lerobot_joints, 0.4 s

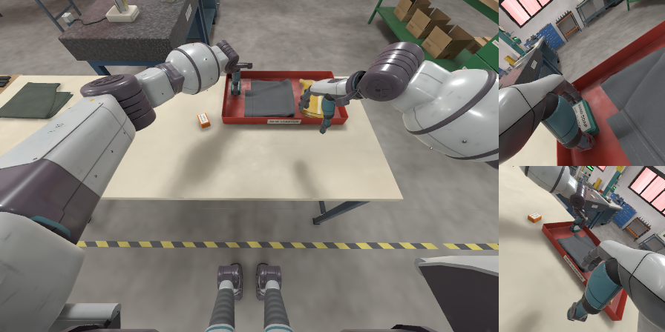R joints 66 65 -48 129 55 -69 33, 605 -224 196, 0 0 -100, 91 41 0, 100, tips 21 -3 153, 30 118 155, 6 118 154. L joints 93 16 -84 50 48 -50 46, 995 73 29, 1 0 -100, -100 1 -1, 80, tips 21 -8 153, 30 -108 155, 6 -109 155. Torso joints 488. Base. Head 0 62. Camera 175 0 633, 47 0 -88, 0 -100 0
{"right_j1.pos": 66.1, "right_j2.pos": 64.5, "right_j3.pos": -47.8, "right_j4.pos": 128.8, "right_j5.pos": 55.5, "right_j6.pos": -69.1, "right_j7.pos": 33.2, "right_grip.pos": 84, "right_thumb_x.pos": 20.9, "right_thumb_y.pos": -2.6, "right_thumb_z.pos": 153.3, "right_index_x.pos": 30.0, "right_index_y.pos": 117.9, "right_index_z.pos": 154.7, "right_middle_x.pos": 5.7, "right_middle_y.pos": 118.3, "right_middle_z.pos": 154.4, "left_j1.pos": 92.8, "left_j2.pos": 16.3, "left_j3.pos": -83.6, "left_j4.pos": 50.4, "left_j5.pos": 48.4, "left_j6.pos": -49.6, "left_j7.pos": 45.9, "left_grip.pos": 68, "left_thumb_x.pos": 21.2, "left_thumb_y.pos": -7.7, "left_thumb_z.pos": 153.4, "left_index_x.pos": 29.8, "left_index_y.pos": -108.3, "left_index_z.pos": 155.0, "left_middle_x.pos": 5.8, "left_middle_y.pos": -108.6, "left_middle_z.pos": 154.8, "t1.pos": 487.6, "forward.pos": 0.0, "left.pos": 0.0, "turn_left.pos": 0.0, "pan.pos": 0.0, "tilt.pos": 62.1}

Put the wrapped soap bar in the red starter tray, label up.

{"right_j1.pos": 66.1, "right_j2.pos": 64.5, "right_j3.pos": -47.8, "right_j4.pos": 128.8, "right_j5.pos": 55.5, "right_j6.pos": -69.1, "right_j7.pos": 33.2, "right_grip.pos": 84, "right_thumb_x.pos": 20.9, "right_thumb_y.pos": -2.5, "right_thumb_z.pos": 153.3, "right_index_x.pos": 30.0, "right_index_y.pos": 118.1, "right_index_z.pos": 154.7, "right_middle_x.pos": 5.7, "right_middle_y.pos": 118.6, "right_middle_z.pos": 154.0, "left_j1.pos": 92.8, "left_j2.pos": 16.3, "left_j3.pos": -83.7, "left_j4.pos": 50.5, "left_j5.pos": 48.3, "left_j6.pos": -49.6, "left_j7.pos": 45.9, "left_grip.pos": 75, "left_thumb_x.pos": 21.1, "left_thumb_y.pos": -1.3, "left_thumb_z.pos": 153.4, "left_index_x.pos": 29.9, "left_index_y.pos": -115.4, "left_index_z.pos": 155.0, "left_middle_x.pos": 5.8, "left_middle_y.pos": -114.7, "left_middle_z.pos": 154.8, "t1.pos": 487.6, "forward.pos": 0.1, "left.pos": -0.1, "turn_left.pos": 0.0, "pan.pos": -0.1, "tilt.pos": 62.0}
